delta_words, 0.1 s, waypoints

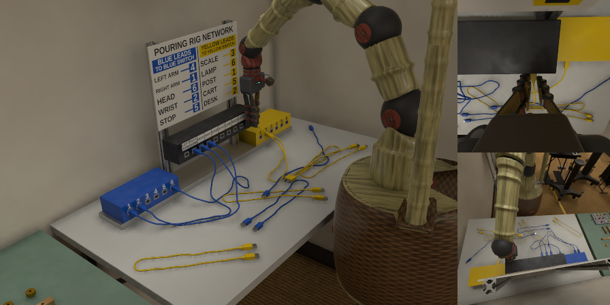R 56 708 1687, 1 100 -1, 63 0 78, 14. Base. Camera 864, -2 44 90, 100 6 0

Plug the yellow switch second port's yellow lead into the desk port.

R left 2 away 4 tipaway 1 close 6 B500500500
